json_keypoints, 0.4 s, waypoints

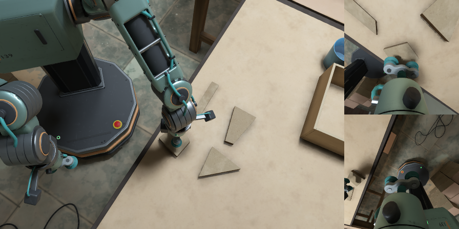R 510 75 980, 0 0 -100, 0 -100 0, 40. L 464 383 846, 0 0 -100, 96 -29 0, 40. Camera 698 298 1683, -34 10 -94, 24 97 1
{"right": {"points": [510.3, 75.4, 1100.1, 510.2, 105.4, 980.1, 510.2, 45.4, 980.1]}, "left": {"points": [463.7, 382.5, 965.7, 492.4, 374.1, 845.7, 435.0, 391.7, 845.8]}}

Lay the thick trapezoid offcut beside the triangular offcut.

{"right": {"points": [509.9, 75.2, 1100.2, 509.9, 105.2, 980.2, 510.0, 45.2, 980.2]}, "left": {"points": [425.7, 391.8, 1049.9, 454.2, 383.5, 929.8, 396.8, 401.2, 930.0]}}
